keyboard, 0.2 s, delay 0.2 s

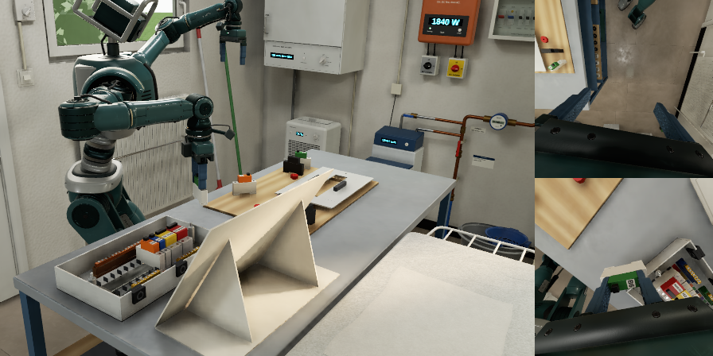R -170 475 1278, 0 100 0, 42 0 -91, 44. L -133 233 2042, 0 100 0, -70 0 72, 110. Base. Camera 624, 1 34 94, 100 -4 0

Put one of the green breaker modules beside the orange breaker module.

R> a18 f1 s43 q6 x13
